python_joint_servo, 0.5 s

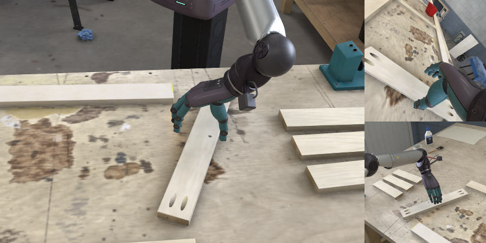R joints -55 70 -8 39 -24 91 122, 527 422 943, 0 0 -100, 37 -93 0, 84, tips 15 -3 124, 21 96 126, 4 96 125, -12 97 122, -27 95 107. Torso joints 725. Camera 1087 746 1545, -62 -41 -67, -60 80 6
arm.servo_j([-0.952, 1.218, -0.146, 0.676, -0.422, 1.582, 2.135])
arm.gripper.move(0.084)
arm.move_thumb(0.015, -0.003, 0.124)
arm.move_index(0.021, 0.096, 0.126)
arm.move_middle(0.004, 0.096, 0.125)
arm.move_ring(-0.012, 0.097, 0.122)
arm.move_little(-0.027, 0.095, 0.107)
torso.move(0.725)

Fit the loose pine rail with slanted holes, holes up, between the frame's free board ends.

arm.servo_j([-0.952, 1.257, -0.146, 0.636, -0.411, 1.599, 2.164])
arm.move_ring(-0.013, 0.097, 0.122)
arm.move_little(-0.028, 0.098, 0.106)
